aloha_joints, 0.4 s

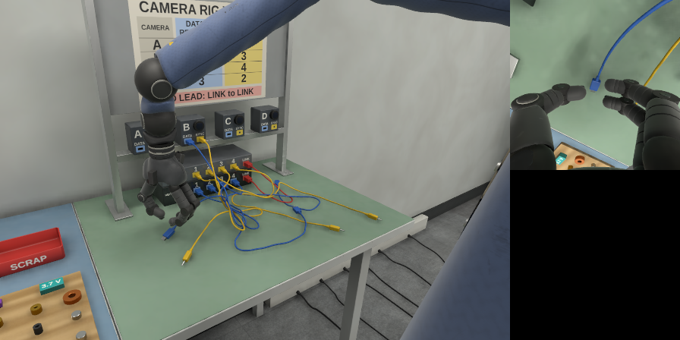R joints 105 0 -128 83 -54 17 -41, 812 119 850, 3 -1 -100, -82 -57 -1, 27, tips 0 -26 159, 15 24 160, -15 24 160. Torso joints 704. Base. Camera 63 336 1296, 78 -50 -38, -53 -85 2
[1.831, -0.006, -2.234, 1.449, -0.950, 0.302, -0.712, 0.18, 0.000, -0.026, 0.159, 0.015, 0.024, 0.160, -0.015, 0.024, 0.160, 0.704, 0.000, 0.000, 0.000]

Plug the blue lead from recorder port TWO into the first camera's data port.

[1.761, -0.077, -2.207, 1.394, -1.124, 0.170, -0.504, 0.18, 0.000, -0.026, 0.159, 0.015, 0.024, 0.160, -0.015, 0.024, 0.160, 0.707, 0.000, 0.000, -0.001]
